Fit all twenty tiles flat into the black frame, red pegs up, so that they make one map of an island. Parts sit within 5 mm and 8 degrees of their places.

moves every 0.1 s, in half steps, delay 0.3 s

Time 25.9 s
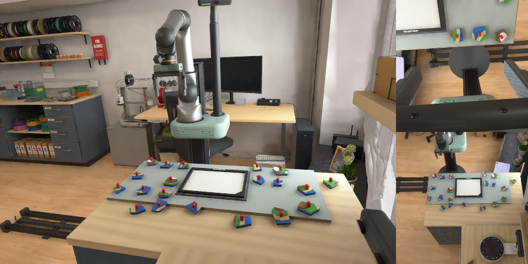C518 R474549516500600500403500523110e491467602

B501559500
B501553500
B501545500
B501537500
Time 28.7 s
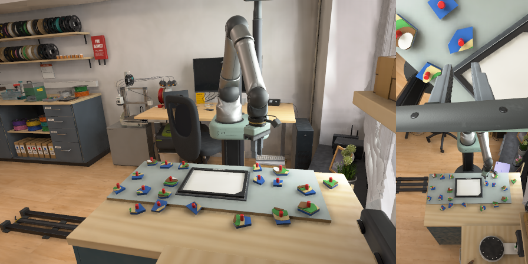C518 R552613482499600501429500429024e542487541

R498520500
hold
R500500500
hold
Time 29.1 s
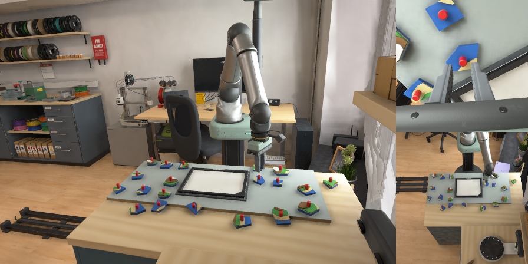C518 R553623481500600500433500426024e543493535

hold
R498508498
R498518498
R498528498
R500532500500500502500
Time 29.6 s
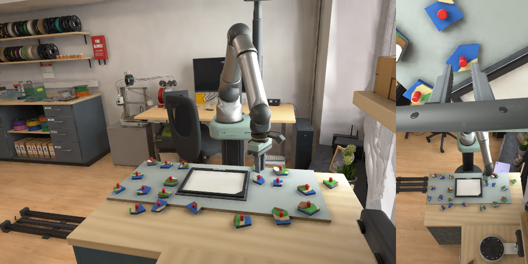C518 R553624481500600500433500426024e543493534

R500528500
R500520500500500500500
R500510500
R500504500
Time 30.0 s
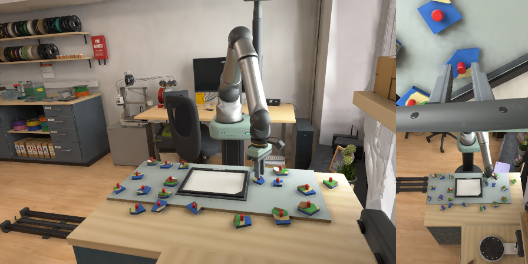C518 R553630480500600500433500426024e544497531

hold
R500502500500500500476
hold
R500500500
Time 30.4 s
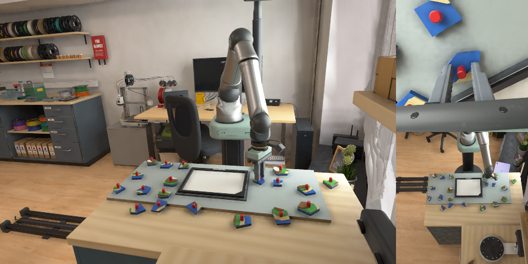C518 R553632480500600500432500426024e544498530

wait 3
R500490500
R500480500
R500468500
R498462500500502500500
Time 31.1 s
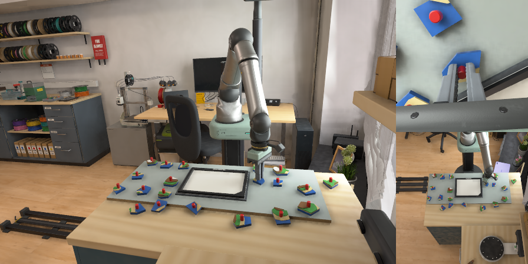C518 R553632480500600500432500426010e544498530

R490468493500510500500
R479476484500524500500
R464488473500540500500
R450496466502554500500
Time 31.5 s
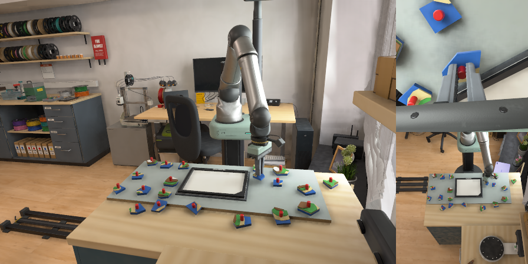C518 R553625480500600500431500427010e543493534

R439500457500568500500
R431500453500576500500
R431504453500576500500
R435510455500570500500
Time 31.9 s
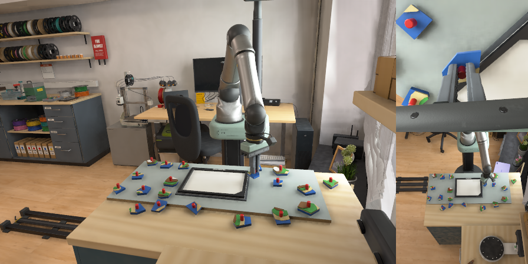C518 R544622474500600501411500455010e541496532

R447514462498560500500
R458514471498546502500
R473512482500528502500
R489510491500514500500
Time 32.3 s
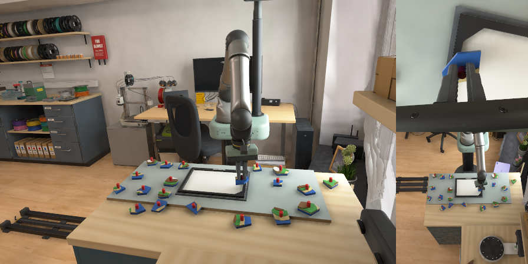C518 R530624463500600501400500509010e539502526

R494506498
R498502500500502500500
hold
hold
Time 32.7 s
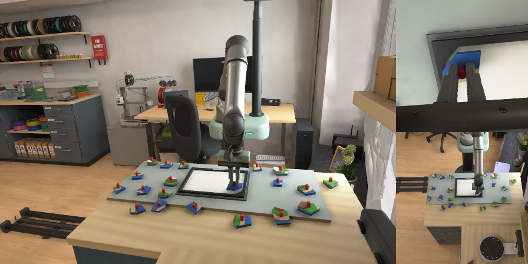C518 R525626460500600500404500528010e539505524

R500502500
R500506500
R500510500
R500510500500502498500
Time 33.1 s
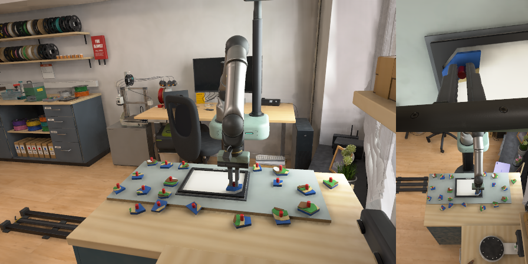C518 R525627460500600500404500528010e539505524

R500510500
R500510500500500500500
R500508498
R500506498
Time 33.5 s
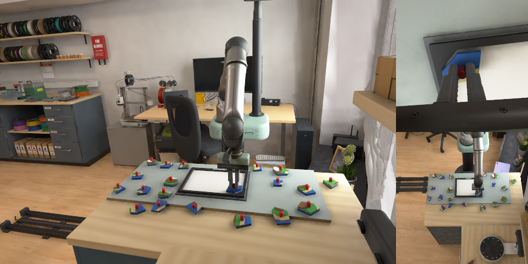C518 R525629460501600501404501529010e538506523

R500506498
hold
hold
hold
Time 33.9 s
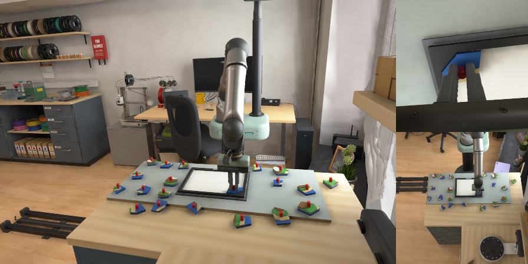C518 R525630460500600501404500529010e538508522

R500500500500500500515
R500500500500500500513
hold
hold
R500498502
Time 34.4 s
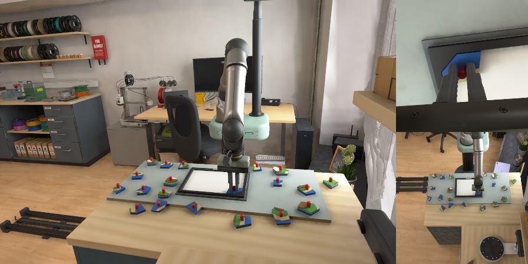C518 R525630460500600501404500529024e538508522

R500492502
R500484500
R500476500
R501476490500494500500e508494505
R500480472500484500500
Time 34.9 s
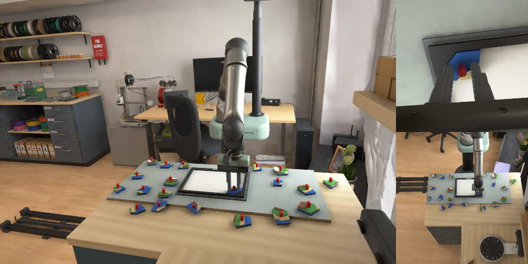C518 R525629460500600501404500529023e538507523

R502490446500468500500
R500496420500450500500
R502500400500438500500
R503502386498430500500
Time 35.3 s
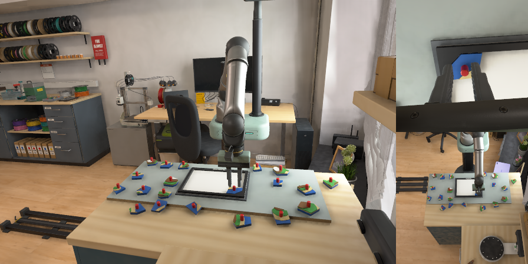C518 R525624453500600501401500516023e538508522

R502504392498434500500
R503504410498446500500
R501504438498462500500
R501502464498478500500
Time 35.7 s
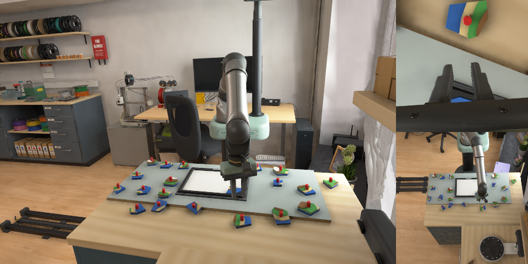C518 R526625430500600501406500467023e533527511

R501502484498490500500
hold
hold
hold
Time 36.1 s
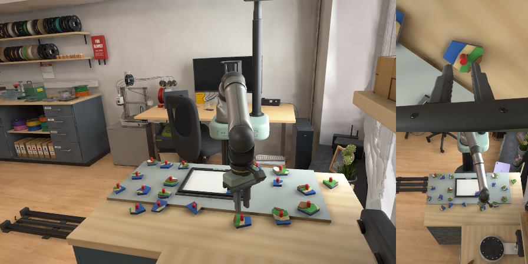C518 R526625421500600500414500449023e532540507

R498508498
R498518498
R498528500
R500532500
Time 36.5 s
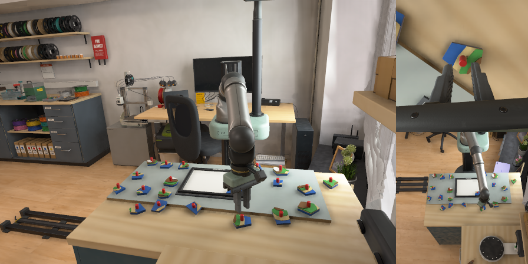C518 R526626421500600500414500449023e532540507

R500528500
R500520500
R500512500
hold
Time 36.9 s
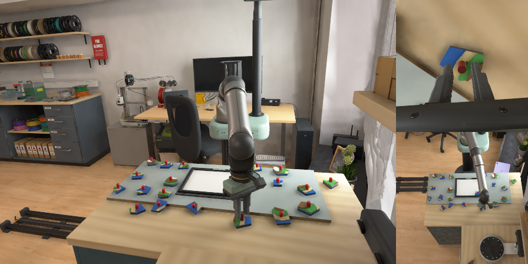C518 R526632421500600500414500449023e532544507

R500502500
R500500500500500500477
hold
hold
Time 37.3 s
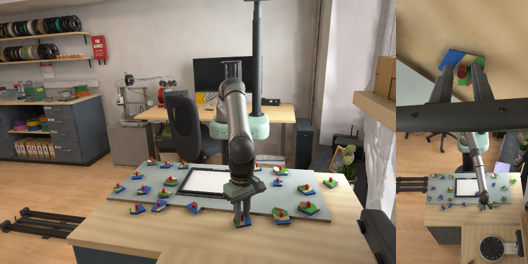C518 R526634421500600500414500449023e532545506

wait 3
R500486500
R500470500
R500454502
R500446504502502500500
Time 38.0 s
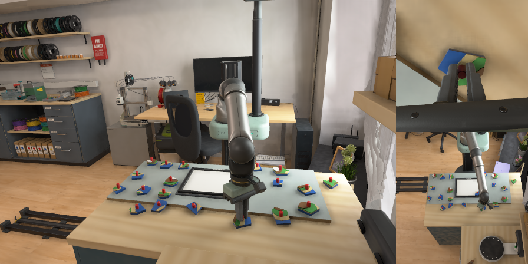C518 R526633421500600500414500449010e532544506

R497450512502514500500
R492464523500528500500
R489482543500548500500
R485494559500566500500
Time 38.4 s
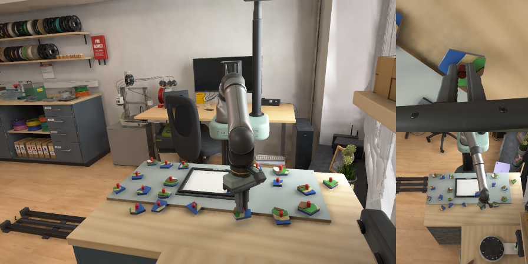C518 R526623422500600500413500451010e532537508

R481498571500580500500
R478498581500590500500
R478500585500596500500
R478500585502596500500e530444532
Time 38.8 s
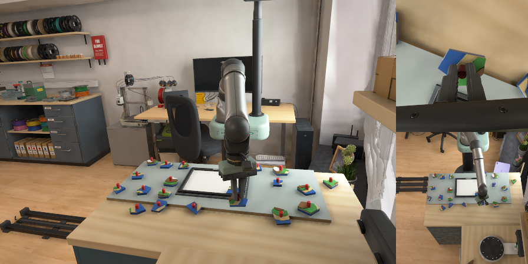C518 R523620432500600500400500490010e533520514

R478504583502592500500
R480508577500588500500
R483512565500574500500
R486514549502556500500
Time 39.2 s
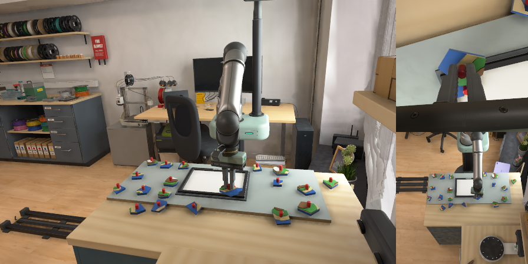C518 R517620450500600500419500558010e539507522

R492514529502534500500
R497510516500518500500
hold
R500502502
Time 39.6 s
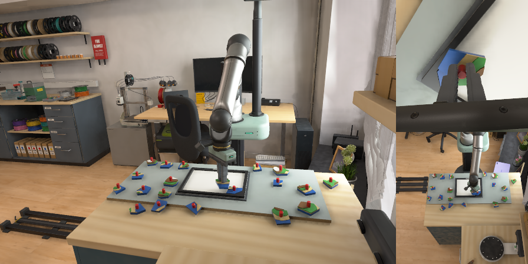C518 R514623463500600500457500590010e541503525

hold
hold
R498502500
R496506500
R498512500
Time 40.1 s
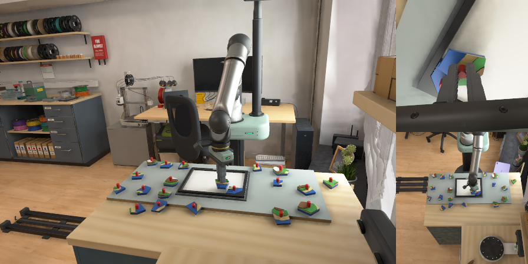C518 R514624464500600500462500592010e541503525

R500514500
R500516500
R500516500
R500514498
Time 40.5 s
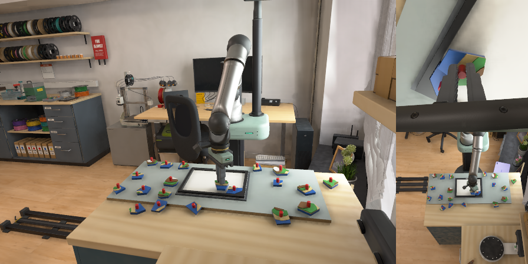C518 R513626464500600500462500592010e541505524

R500508498
R500504498
R500504500
hold
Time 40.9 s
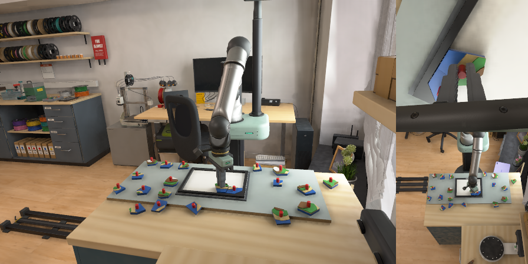C518 R513629464500600500462500592010e540506523

hold
R500500500500500502515
R500500500500500502513
hold
hold
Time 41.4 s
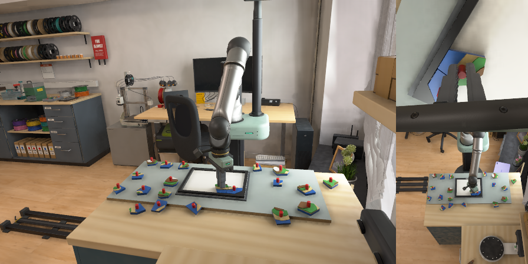C518 R513629464500600500462500592010e541507522

hold
R500494500
R500486500
R500480500
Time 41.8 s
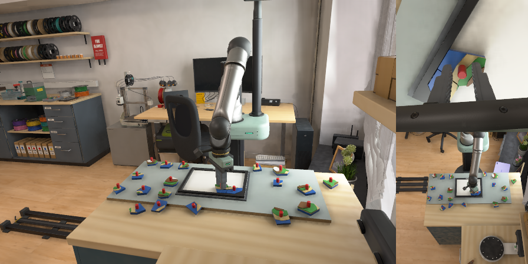C518 R513629464499600500462500592023e541507522

R496476498500498500500
R482478495500492500500
R462484493500486500500
R437492487500478502500
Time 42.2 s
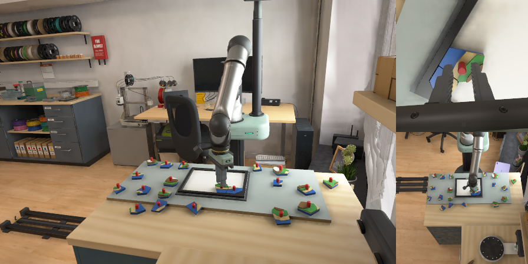C518 R513625464499600500461500592023e541504524

R413496479498468504500
R394500476498462504500
R382500475498458504500
R378500475496454504500
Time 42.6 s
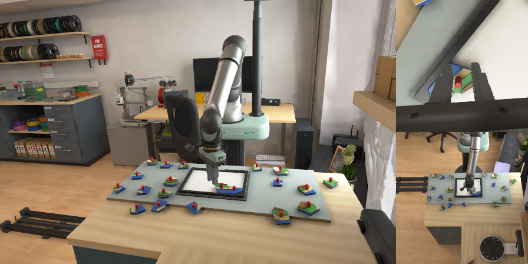C518 R500623461497600499446500584023e533506523

R378500473496454504500
R376500472496456504500
R378502473494456502500
R380504475494456502500
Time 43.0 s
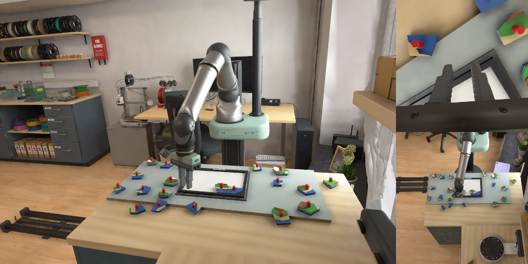C518 R473623455496600496421499561023e515513521

R388506475494458502500
R407512479496464502500
R427514484496474502500
R455512491496484502500
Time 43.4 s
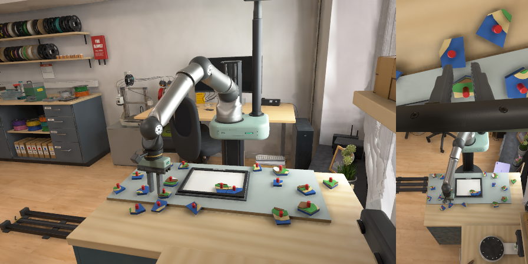C518 R447623449497600491405500532023e495527522

R478508494498492502500
R492504497
hold
R500500500500500500500
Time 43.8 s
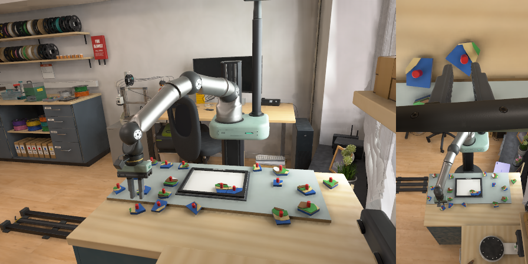C518 R436626447498599488402500518023e488538522

hold
R500502500
R500510500
R500518498
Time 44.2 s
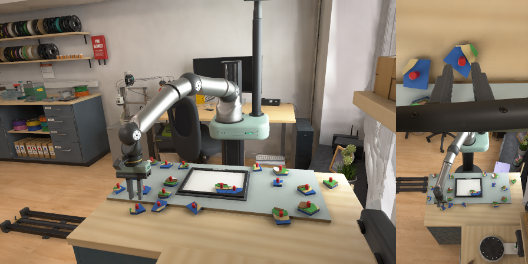C518 R436626446498599488402500518023e488538522

R500526496
R498530496
R498526498
R498518498
